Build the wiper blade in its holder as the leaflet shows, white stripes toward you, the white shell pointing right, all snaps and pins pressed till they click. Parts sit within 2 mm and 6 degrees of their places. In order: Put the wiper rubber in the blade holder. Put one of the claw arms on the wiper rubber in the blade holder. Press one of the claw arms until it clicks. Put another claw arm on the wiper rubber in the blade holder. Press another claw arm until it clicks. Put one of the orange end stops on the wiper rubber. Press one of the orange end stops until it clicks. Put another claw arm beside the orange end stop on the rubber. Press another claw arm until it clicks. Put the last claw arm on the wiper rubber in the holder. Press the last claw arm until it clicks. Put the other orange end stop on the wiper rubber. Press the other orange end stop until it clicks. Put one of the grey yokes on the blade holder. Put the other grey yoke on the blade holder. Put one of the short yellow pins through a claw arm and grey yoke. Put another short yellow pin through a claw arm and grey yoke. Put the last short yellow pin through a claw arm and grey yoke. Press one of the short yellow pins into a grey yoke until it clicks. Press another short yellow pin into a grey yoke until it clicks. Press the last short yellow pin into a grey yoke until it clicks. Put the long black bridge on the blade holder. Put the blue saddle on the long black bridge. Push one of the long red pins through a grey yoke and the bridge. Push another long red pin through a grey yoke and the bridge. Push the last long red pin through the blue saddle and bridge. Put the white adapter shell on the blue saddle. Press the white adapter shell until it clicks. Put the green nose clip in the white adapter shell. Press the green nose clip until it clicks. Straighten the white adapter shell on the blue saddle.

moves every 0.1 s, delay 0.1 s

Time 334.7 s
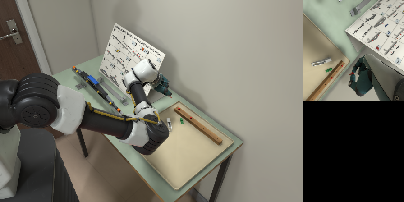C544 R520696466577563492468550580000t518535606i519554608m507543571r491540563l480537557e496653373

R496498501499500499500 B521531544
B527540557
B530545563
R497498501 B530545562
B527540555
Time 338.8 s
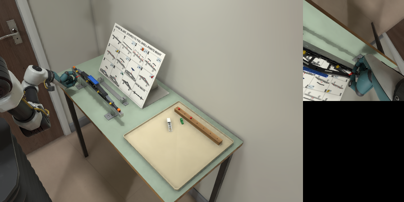C544 R403705514577500564489598513000t518535606i519554608m507543571r491540563l480537557e390677409

R500498499
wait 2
R501498502501499499500
R501498504501498498500
R501499505
R500499503
hold
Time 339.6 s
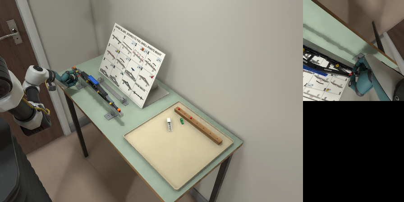C544 R404705516576499565490599514000t518535606i519554608m507543571r491540563l480537557e390677410

R500498500
hold
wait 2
R499498500
R500499501
R500499502
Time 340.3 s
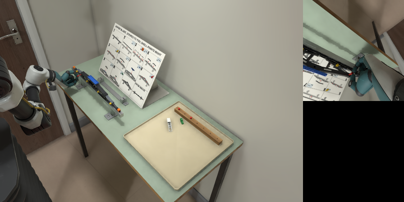C544 R404705516576499565490599514000t518535606i519554608m507543571r491540563l480537557e390676410

R501499502
R500499501
R500499500
R501499500
R502498501
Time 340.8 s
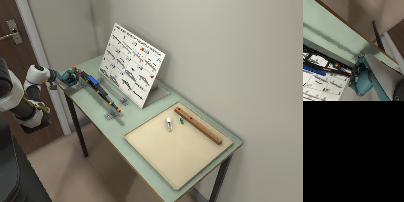C544 R404705517576499565490599514000t518535606i519554608m507543571r491540563l480537557e390676411

R504498502
R504498503
R504498502
R503498502
hold
